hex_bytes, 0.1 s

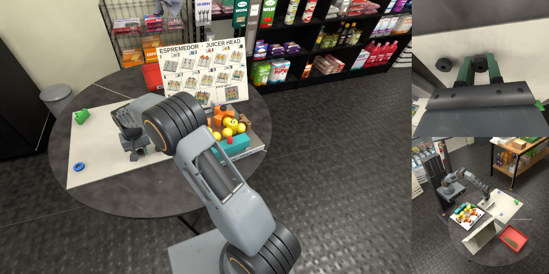R -262 633 479, 0 100 0, -91 -1 -42, 28. Base. Head -20 49. Camera 665, 0 75 66, 100 0 0

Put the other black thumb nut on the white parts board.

800800820800800800FF4800800800800800
